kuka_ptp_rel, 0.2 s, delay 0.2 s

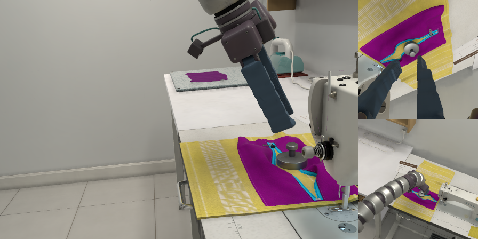R joints 39 27 13 7 6 16 -3, 497 -677 102, 30 -31 -90, 89 43 15, 47. Torso joints 223. Camera -79 -930 288, 72 63 -30, 64 -76 -7

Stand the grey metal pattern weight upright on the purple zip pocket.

PTP_REL {A1 0.36, A2 -1.85, A3 0.52, A4 1.71, A5 -3.52, A6 -0.55, A7 1.10}
GRIP(59.9)
SET_torso({t1 2.3})
